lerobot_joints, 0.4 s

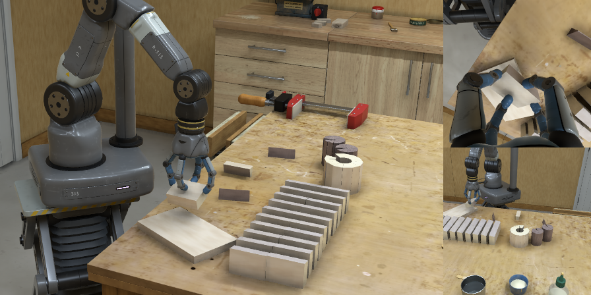R joints -39 17 116 -4 47 -1, 289 202 87, 3 -4 -100, 74 67 0, 70, tips 0 -40 123, 20 0 119, 0 43 123, -19 0 118. Torso joints 255. Camera 1717 -301 772, -86 35 -37, 37 93 3
{"j1.pos": -38.8, "j2.pos": 17.5, "j3.pos": 115.8, "j4.pos": -4.0, "j5.pos": 46.7, "j6.pos": -0.8, "grip.pos": 55, "thumb_x.pos": 0.0, "thumb_y.pos": -40.4, "thumb_z.pos": 123.1, "index_x.pos": 20.2, "index_y.pos": 0.0, "index_z.pos": 119.4, "middle_x.pos": 0.0, "middle_y.pos": 43.0, "middle_z.pos": 122.9, "ring_x.pos": -18.7, "ring_y.pos": 0.0, "ring_z.pos": 117.6, "t1.pos": 255.0}

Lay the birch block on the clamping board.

{"j1.pos": -28.6, "j2.pos": 27.9, "j3.pos": 103.6, "j4.pos": -4.5, "j5.pos": 48.9, "j6.pos": 9.3, "grip.pos": 44, "thumb_x.pos": 0.0, "thumb_y.pos": -19.9, "thumb_z.pos": 118.1, "index_x.pos": 10.3, "index_y.pos": 0.0, "index_z.pos": 114.7, "middle_x.pos": 0.0, "middle_y.pos": 14.0, "middle_z.pos": 115.0, "ring_x.pos": -17.9, "ring_y.pos": 0.0, "ring_z.pos": 117.4, "t1.pos": 255.0}
